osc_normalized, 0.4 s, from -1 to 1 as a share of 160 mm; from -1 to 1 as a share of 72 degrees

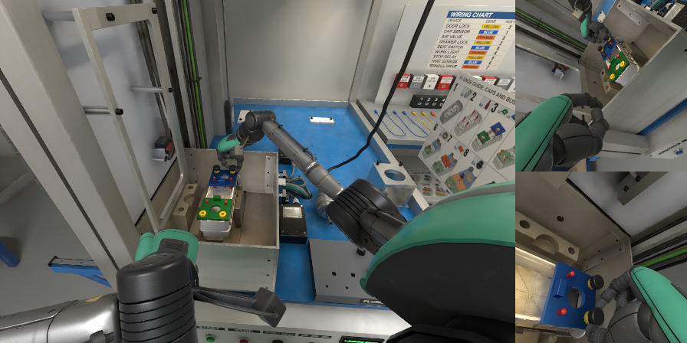R 643 -359 982, 11 -17 -98, 86 52 1, 13, tips 16 27 124, 16 65 125, 7 45 63, -10 42 56, -22 42 51. L 319 -63 1073, 26 25 -93, -83 55 -9, 0, tips 33 -78 95, 29 -110 121, 5 -40 64, -10 -37 59, -22 -38 54. Base. Head -36 36. Camera 83 -52 1437, 65 -47 -60, -58 -81 1

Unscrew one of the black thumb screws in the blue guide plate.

[0.003, -0.010, -0.001, 0.106, 0.003, -0.634, 0.69, -0.007, -0.002, 0.000, -0.005, 0.009, 0.001, 0.000, -0.002, 0.041, -0.005, 0.009, 0.033, -0.002, -0.008, 0.027, 0.000, 0.000, 0.000, 0.000, 0.000, 0.000, 1.00, 0.000, 0.000, 0.000, 0.000, 0.000, 0.000, 0.000, 0.000, 0.000, 0.000, 0.000, 0.000, 0.000, 0.000, 0.000, 0.000, 0.000, 0.000, 0.000, 0.000]
